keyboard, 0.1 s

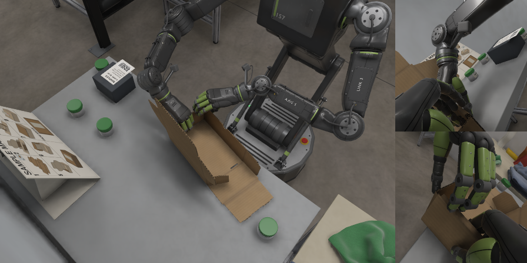R -76 989 647, 5 100 -2, 79 -5 -61, 3, tips 21 48 122, 21 67 125, 4 64 124, -13 62 121, -27 63 109. L 4 943 681, -51 86 -7, 85 52 10, 48, tips 15 -15 125, 21 -78 125, 3 -80 125, -12 -79 122, -28 -81 109. Base. Camera 1801, -2 85 53, 100 2 0

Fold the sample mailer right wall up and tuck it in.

R> x3 middle 1 1 0 L> r4 x15 middle -1 1 1
